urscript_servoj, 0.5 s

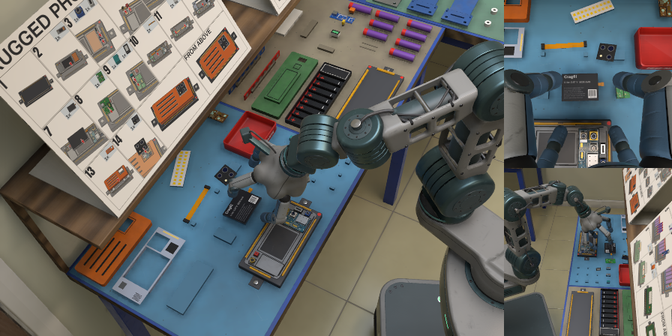R joints 43 -67 -8 120 31 44 157, 556 -92 87, 45 -21 -87, -85 -39 -34, 96, tips 0 -58 158, 57 0 158, 0 57 158, -57 0 158. Torso joints 428. Base. Camera 434 551 1061, 12 -58 -81, -99 -10 -8
servoj([0.7504, -1.1767, -0.1472, 2.0938, 0.5440, 0.7654, 2.7418])
rq_move(103)
set_thumb([0.000, -0.058, 0.158])
set_index([0.057, 0.000, 0.158])
set_middle([0.000, 0.057, 0.158])
set_ring([-0.057, 0.000, 0.158])
set_torso([0.428])
set_base([0.000, 0.000, 0.0000])

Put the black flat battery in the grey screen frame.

servoj([0.7405, -1.0098, 0.0579, 1.9039, 0.4269, 0.7125, 2.6867])
rq_move(97)
set_thumb([0.000, -0.059, 0.157])
set_index([0.059, 0.000, 0.158])
set_middle([0.000, 0.059, 0.158])
set_ring([-0.059, 0.000, 0.158])
set_base([0.000, 0.000, -0.0001])
